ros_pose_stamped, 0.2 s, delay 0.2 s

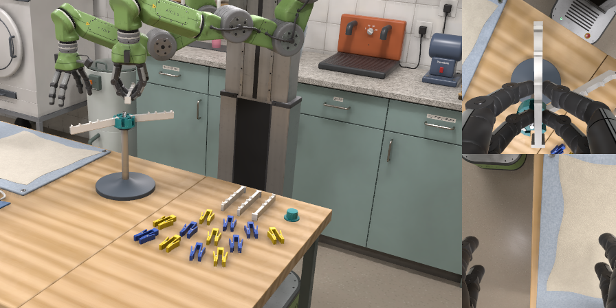R 346 -474 164, 0 1 -100, 100 7 0, 126, tips 18 -74 147, 18 74 147, -18 74 147, -18 -74 147. L 475 -136 265, -6 -4 -100, -48 88 0, 3, tips 19 8 146, 18 -11 146, -18 -10 146, -18 9 146. Base. Camera 1740 827 741, -83 -42 -38, -47 88 5
right_pose: {position: {x: 0.3460, y: -0.4740, z: 0.1635}, orientation: {x: -0.681, y: -0.732, z: -0.002, w: 0.002}}
right_gripper: {position: 0.1261}
right_thumb: {thumb_x: 0.0184, thumb_y: -0.0738, thumb_z: 0.1467}
right_index: {index_x: 0.0184, index_y: 0.0737, index_z: 0.1467}
right_middle: {middle_x: -0.0184, middle_y: 0.0737, middle_z: 0.1467}
right_ring: {ring_x: -0.0184, ring_y: -0.0737, ring_z: 0.1467}
left_pose: {position: {x: 0.4747, y: -0.1361, z: 0.2649}, orientation: {x: 0.247, y: -0.968, z: 0.010, w: 0.033}}
left_gripper: {position: 0.0027}
left_thumb: {thumb_x: 0.0187, thumb_y: 0.0081, thumb_z: 0.1463}
left_index: {index_x: 0.0184, index_y: -0.0106, index_z: 0.1462}
left_middle: {middle_x: -0.0184, middle_y: -0.0097, middle_z: 0.1464}
left_ring: {ring_x: -0.0184, ring_y: 0.0089, ring_z: 0.1461}
base: {forward: 0.0000, left: 0.0000, turn_left: 0.000}

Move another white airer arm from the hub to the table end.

right_pose: {position: {x: 0.3458, y: -0.4730, z: 0.1645}, orientation: {x: -0.681, y: -0.732, z: -0.001, w: 0.002}}
right_middle: {middle_x: -0.0184, middle_y: 0.0736, middle_z: 0.1467}
left_pose: {position: {x: 0.4961, y: -0.0468, z: 0.2644}, orientation: {x: 0.189, y: -0.981, z: 0.007, w: 0.037}}
left_gripper: {position: 0.0000}
left_thumb: {thumb_x: 0.0187, thumb_y: -0.0014, thumb_z: 0.1418}
left_index: {index_x: 0.0184, index_y: 0.0039, index_z: 0.1397}
left_middle: {middle_x: -0.0184, middle_y: 0.0048, middle_z: 0.1399}
left_ring: {ring_x: -0.0184, ring_y: -0.0045, ring_z: 0.1396}
base: {forward: -0.0001, left: -0.0002, turn_left: 0.000}
